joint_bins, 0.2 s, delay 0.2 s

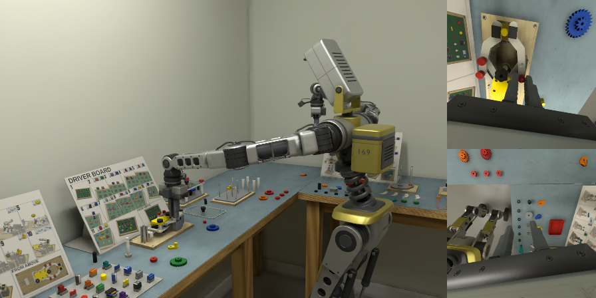R joints 99 75 -71 112 -76 115 18, 352 -352 321, 0 0 -100, 38 -92 0, 33. L joints 77 54 -85 49 -92 80 91, 519 492 83, 0 0 -100, -100 -9 0, 13. Torso joints 447. Base. Camera -621 1531 629, 64 -75 -19, -77 -64 -2

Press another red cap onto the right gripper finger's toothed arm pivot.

128 129 128 128 128 128 128 76 129 130 128 131 128 128 129 65 128 128 128 128
